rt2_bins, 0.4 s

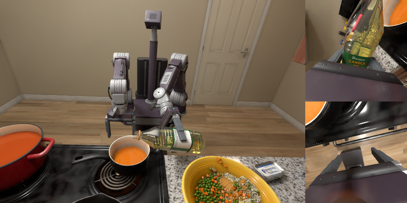R 421 -156 14, 0 0 -100, 0 -100 0, 110. L 588 90 118, 93 20 -32, -28 -23 -93, 77. Camera 1041 -38 545, -88 4 -47, 2 100 5

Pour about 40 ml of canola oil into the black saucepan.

0 128 128 128 128 128 128 0 128 128 130 132 128 128 91
